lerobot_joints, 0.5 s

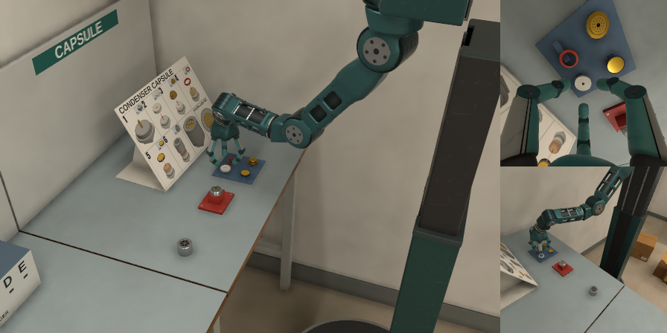R joints 13 28 64 -31 -66 -127, 558 -165 58, 0 0 -100, -51 86 0, 48, tips 0 -33 152, 28 16 153, -28 16 153. Torso joints 811. Base. Camera -87 1129 1056, 32 -75 -58, -92 -40 0
{"j1.pos": 13.1, "j2.pos": 28.3, "j3.pos": 64.1, "j4.pos": -30.8, "j5.pos": -65.7, "j6.pos": -127.4, "grip.pos": 32, "thumb_x.pos": 0.0, "thumb_y.pos": -32.6, "thumb_z.pos": 152.4, "index_x.pos": 27.5, "index_y.pos": 15.9, "index_z.pos": 152.6, "middle_x.pos": -27.5, "middle_y.pos": 15.9, "middle_z.pos": 152.6, "t1.pos": 811.4, "forward.pos": 0.0, "left.pos": 0.0, "turn_left.pos": 0.0}

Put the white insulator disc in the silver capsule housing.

{"j1.pos": 13.7, "j2.pos": 28.3, "j3.pos": 57.6, "j4.pos": -31.0, "j5.pos": -58.4, "j6.pos": -127.1, "grip.pos": 32, "thumb_x.pos": 0.0, "thumb_y.pos": -32.4, "thumb_z.pos": 153.1, "index_x.pos": 27.7, "index_y.pos": 16.3, "index_z.pos": 152.6, "middle_x.pos": -27.7, "middle_y.pos": 16.3, "middle_z.pos": 152.7, "t1.pos": 811.4, "forward.pos": -0.1, "left.pos": 0.0, "turn_left.pos": 0.0}
